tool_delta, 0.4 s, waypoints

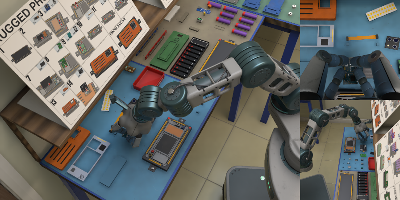R -152 998 601, -37 90 21, 91 30 29, 24, tips 0 -17 154, 14 0 153, 0 26 157, -29 0 157. Base. Camera 1061, -6 81 58, 100 8 0

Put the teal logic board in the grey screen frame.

R498592461498501505485t500500500i500500500m500489495r512500495 B500500500
